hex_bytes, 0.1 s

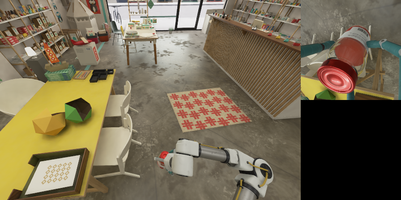R 81 791 282, -17 90 39, -63 21 -75, 70, tips 0 -44 198, 37 21 199, -33 18 199. Base. Head -7 43. Camera 1767, 0 69 72, 100 0 0

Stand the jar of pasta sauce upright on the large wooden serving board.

8047FC800800800800AF880080080080080080080080080086A6BB7E5800800
